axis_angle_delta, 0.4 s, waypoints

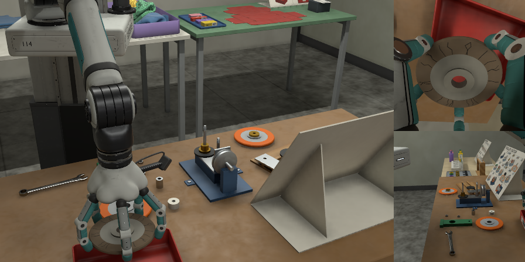R 736 263 102, 5 2 -100, 93 -38 4, 117, tips 0 -68 147, 63 -22 146, 39 53 147, -39 53 146, -64 -21 146. Camera 1439 381 664, -89 3 -45, 3 100 1

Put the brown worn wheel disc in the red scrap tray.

position: 2.4 1.1 -1.6; rotation: 0.30 -0.23 0.93 1.6; gripper: 10.3; thumb: 0.0 1.4 0.0; index: -2.1 0.6 -0.1; middle: -1.2 -1.5 -0.1; ring: 1.1 -1.6 -0.1; little: 2.2 0.5 -0.1
